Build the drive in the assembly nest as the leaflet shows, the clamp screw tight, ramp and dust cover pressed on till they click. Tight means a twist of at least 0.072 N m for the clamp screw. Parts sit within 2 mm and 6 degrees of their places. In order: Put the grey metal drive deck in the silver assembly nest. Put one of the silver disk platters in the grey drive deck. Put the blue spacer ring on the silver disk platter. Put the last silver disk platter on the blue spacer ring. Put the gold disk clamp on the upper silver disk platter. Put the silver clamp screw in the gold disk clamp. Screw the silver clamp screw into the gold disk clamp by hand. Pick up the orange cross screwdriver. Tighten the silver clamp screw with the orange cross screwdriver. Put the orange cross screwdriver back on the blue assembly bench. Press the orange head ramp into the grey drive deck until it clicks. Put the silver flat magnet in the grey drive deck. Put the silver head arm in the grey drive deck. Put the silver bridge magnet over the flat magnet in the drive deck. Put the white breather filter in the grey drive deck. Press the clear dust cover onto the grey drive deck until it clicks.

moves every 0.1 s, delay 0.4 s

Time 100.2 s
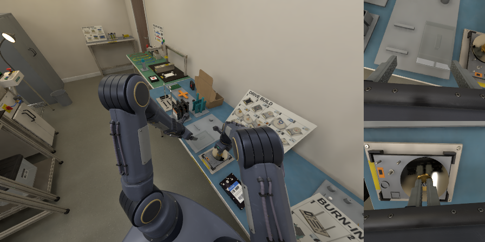C546 R560678351499600500580501560008e543569292 L514659375549576542565500424101e466547316

hold
hold
R500499499501500500514
R500499499501500500507
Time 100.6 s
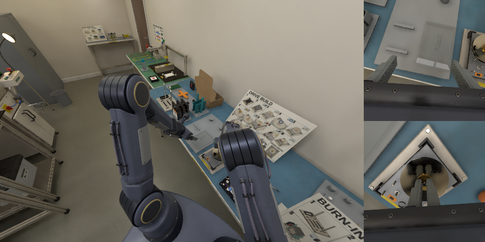C546 R561678350500600500599500486008e536572293 L514659375549576542565500424101e466547316

hold
hold
R501499498500496500500
R501499498500478500500
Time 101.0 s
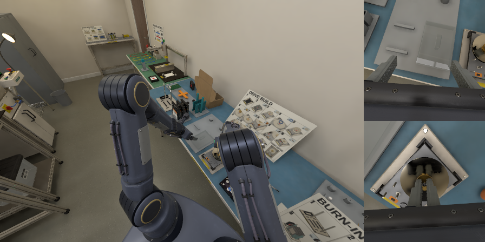C546 R560678351500600500599500484008e536572293 L514659375549576542565500424101e465547316

R501500498500458500500
R500500499500447500500
R501499499500445500500
R500499499500443500500
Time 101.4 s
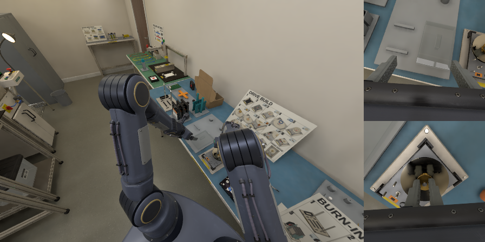C546 R560678351500600500599500489015e536572293 L514659375549576542565500424101e466547316

R500499498500444500500
R500499498500445500500
R501499499500445500500
R500500499500445500500
